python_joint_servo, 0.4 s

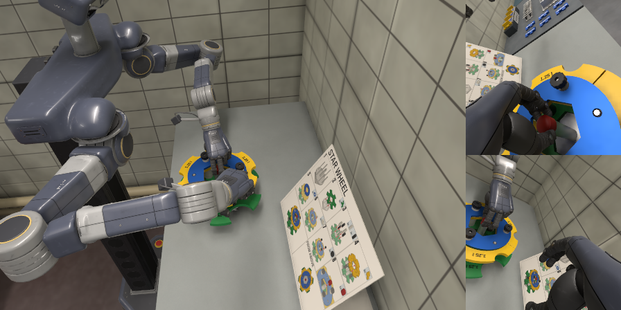R joints 99 97 -86 106 141 -65 -64, 372 -299 314, 10 19 -98, 46 86 21, 63, tips 15 8 124, 23 86 125, 7 85 125, -10 40 66, -21 39 60. L joints 32 71 -100 119 58 -55 17, 315 -39 162, 1 -1 -100, -26 97 -1, 17, tips 17 -32 124, 24 -63 124, 6 -65 124, -10 -43 56, -22 -42 51. Torso joints 692. Base. Camera 396 -831 974, -2 72 -69, 100 -4 -7
right.servo_j([1.720, 1.697, -1.508, 1.851, 2.455, -1.128, -1.108])
right.gripper.move(0.063)
right.move_thumb(0.015, 0.008, 0.124)
right.move_index(0.023, 0.086, 0.125)
right.move_middle(0.007, 0.085, 0.125)
right.move_ring(-0.010, 0.040, 0.066)
right.move_little(-0.021, 0.039, 0.060)
left.servo_j([0.556, 1.234, -1.747, 2.085, 1.005, -0.957, 0.299])
left.gripper.move(0.017)
left.move_thumb(0.017, -0.032, 0.124)
left.move_index(0.024, -0.063, 0.124)
left.move_middle(0.006, -0.065, 0.124)
left.move_ring(-0.010, -0.043, 0.056)
left.move_little(-0.022, -0.042, 0.051)
torso.move(0.692)
base.move(0.000, 0.000, 0.000)

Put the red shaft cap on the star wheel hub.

right.servo_j([1.714, 1.698, -1.509, 1.845, 2.455, -1.128, -1.107])
right.gripper.move(0.062)
right.move_thumb(0.015, 0.007, 0.124)
right.move_index(0.023, 0.085, 0.125)
right.move_middle(0.006, 0.086, 0.125)
left.servo_j([0.556, 1.211, -1.787, 2.063, 0.970, -0.938, 0.294])
left.gripper.move(0.001)
left.move_thumb(0.020, -0.068, 0.106)
left.move_index(0.021, -0.046, 0.118)
left.move_middle(0.006, -0.048, 0.117)
left.move_ring(-0.011, -0.043, 0.056)
left.move_little(-0.021, -0.041, 0.051)
torso.move(0.691)
